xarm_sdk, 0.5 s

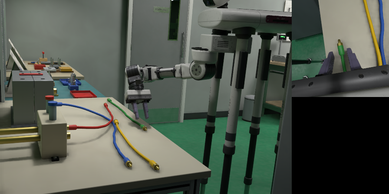R 559 224 904, -17 59 -79, 96 28 0, 34. Base. Camera 698 1577 1281, -11 -97 -21, -99 10 6
arm.set_servo_cartesian([559.4, 224.3, 903.5, 180.0, -38.0, 106.1])
arm.set_gripper_position(266)
base.move(0.0, 0.0, 0.0)

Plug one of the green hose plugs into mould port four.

arm.set_servo_cartesian([558.3, 229.0, 891.4, 180.2, -37.9, 106.1])
